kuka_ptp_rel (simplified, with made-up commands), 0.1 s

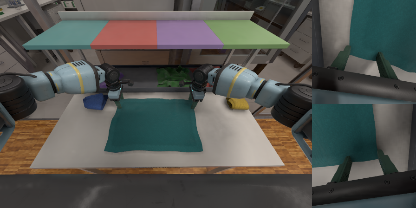R joints 101 29 -93 69 83 -77 -49, 599 -214 816, 0 0 -100, 100 0 0, 59. L joints 108 27 -106 68 92 -71 -49, 603 212 816, 0 0 -100, -100 0 0, 60. Torso joints 429. Base. Head 0 52. Camera 177 0 1332, 62 0 -78, 0 -100 0

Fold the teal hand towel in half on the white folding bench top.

R: PTP_REL {A1 -0.03, A2 0.08, A3 -0.13, A4 0.41, A5 -0.22, A6 -0.06, A7 0.37}
R: GRIP(52.6)
L: PTP_REL {A1 -0.04, A2 0.15, A3 -0.03, A4 0.38, A5 -0.11, A6 0.08, A7 0.48}
L: GRIP(52.8)
